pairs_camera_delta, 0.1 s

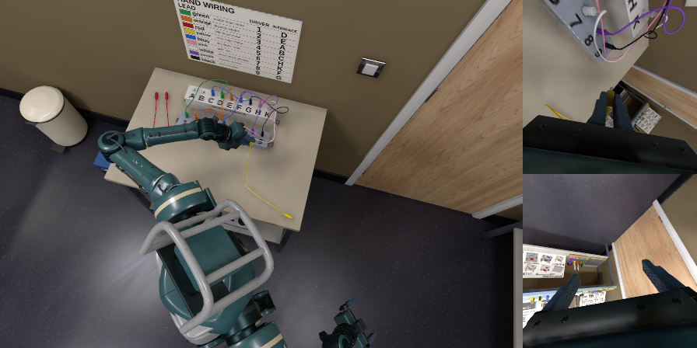R 341 488 1158, 60 -5 80, -47 -83 30, 110. L -42 -124 1300, 67 13 73, 67 -52 -53, 12. Base. Camera 1344, 3 -35 -93

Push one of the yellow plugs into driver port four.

R: position x=+0 y=+0 z=+0 | L: position x=-14 y=-11 z=+2 rotation rx=-4.8 ry=-1.8 rz=-7.5 grip=-12 | base forward=+0 left=+0 turn_left=+0.0
